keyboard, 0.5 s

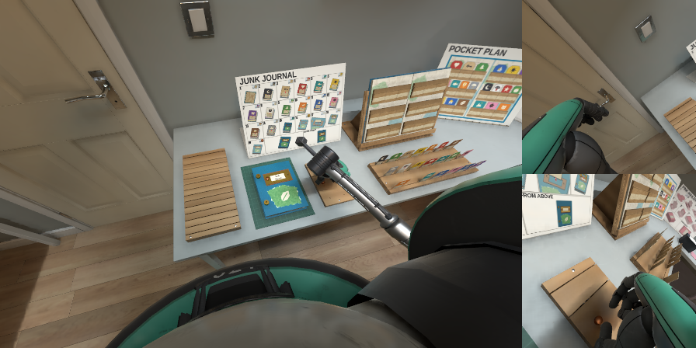R 239 568 361, 0 100 0, 84 0 54, 11, tips 18 28 106, 17 65 108, 6 43 74, -10 40 66, -22 39 60. L -363 72 242, 0 100 0, 25 0 -97, 96, tips 15 12 123, 21 -106 124, 4 -106 125, -13 -107 122, -28 -104 102. Base. Head -14 54. Camera 579, 1 83 56, 100 -1 0

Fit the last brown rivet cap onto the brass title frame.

R> d1 f18 s1
